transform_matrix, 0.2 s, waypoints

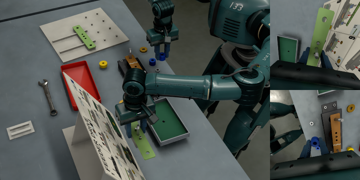R 307 -98 127, 0 0 -100, 100 -8 0, 27. L 578 222 158, 0 -1 -100, 100 -8 0, 36. Base. Camera 933 973 1128, -31 -65 -69, -90 44 -2
right matrix: 0.083 0.997 -0.004 0.307 0.997 -0.083 0.003 -0.098 0.002 -0.004 -1.000 0.127; gripper: 0.027
left matrix: 0.076 0.997 -0.001 0.578 0.997 -0.076 -0.011 0.222 -0.011 0.000 -1.000 0.158; gripper: 0.036
base: 0.000 0.000 0.000

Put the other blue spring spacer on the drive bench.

right matrix: 0.082 0.997 -0.008 0.300 0.997 -0.082 0.002 -0.101 0.001 -0.008 -1.000 0.078; gripper: 0.000
left matrix: 0.076 0.997 -0.001 0.578 0.997 -0.076 -0.009 0.222 -0.009 0.000 -1.000 0.159; gripper: 0.026
